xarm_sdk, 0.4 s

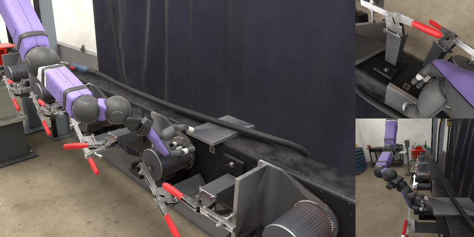R 612 280 994, 32 95 0, 8 -3 -100, 42, tips 15 19 122, 21 76 123, 4 76 123, -12 77 120, -27 78 107. Base. Camera 1280 -346 1436, -70 61 -38, 65 76 0
arm.set_servo_cartesian([612.5, 279.6, 994.3, -89.9, -4.9, -18.9])
arm.set_gripper_position(380)
arm.move_thumb(15.3, 19.5, 122.3)
arm.move_index(20.6, 76.3, 123.3)
arm.move_middle(4.0, 75.8, 122.9)
arm.move_ring(-12.4, 76.6, 119.8)
arm.move_little(-27.4, 78.2, 107.1)
base.move(0.0, 0.0, 0.0)

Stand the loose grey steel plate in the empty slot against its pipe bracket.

arm.set_servo_cartesian([620.3, 320.2, 989.9, -90.0, -4.9, -18.9])
arm.set_gripper_position(381)
arm.move_thumb(15.4, 19.3, 122.3)
arm.move_index(20.8, 76.2, 123.4)
arm.move_middle(4.1, 75.3, 123.0)
arm.move_ring(-12.5, 77.4, 119.8)
arm.move_little(-27.3, 78.4, 107.2)
base.move(0.0, 0.1, 0.0)
